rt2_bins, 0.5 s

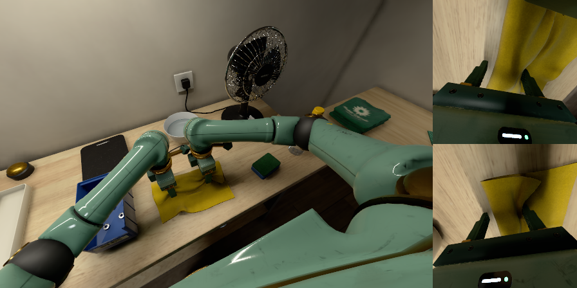R 424 -126 18, -1 0 -100, -100 0 1, 71. L 426 2 17, 0 0 -100, -100 -1 0, 71. Base. Head -25 50. Camera 115 -33 555, 58 -27 -77, -42 -91 0

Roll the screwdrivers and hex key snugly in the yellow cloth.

0 136 128 127 127 127 128 112 135 128 129 128 127 128 111 128 128 128 128 128
